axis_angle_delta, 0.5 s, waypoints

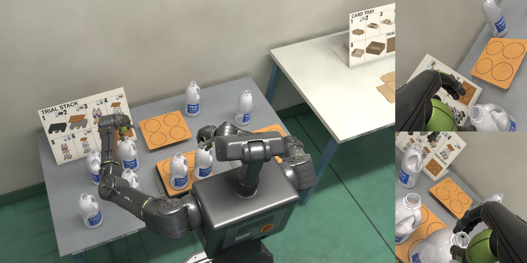R 437 -64 328, 0 1 -100, 98 19 1, 18, tips 15 31 124, 24 63 125, 6 66 125, -10 43 56, -22 42 51. L 662 231 284, 0 0 -100, -87 50 0, 52, tips 15 -13 125, 24 -80 125, 6 -80 125, -10 -41 66, -21 -39 59. Base. Camera -432 381 1684, 56 -26 -79, -38 -92 4

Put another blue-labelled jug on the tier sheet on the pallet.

right position: 0.8 0.6 -2.1; rotation: 0.42 -0.19 -0.89 1.3; gripper: 0.3; thumb: 0.0 1.5 -0.5; index: -0.1 -0.4 -0.1; middle: 0.0 -1.0 -0.4; ring: 0.0 -0.1 0.0; little: 0.1 -0.1 0.1
left position: 0.0 0.0 0.0; gripper: 5.3; index: 0.0 0.0 0.0; middle: 0.0 0.0 0.0; ring: 0.0 0.0 -0.1; little: 0.0 0.0 0.0
base: 0.0 0.0 0.0
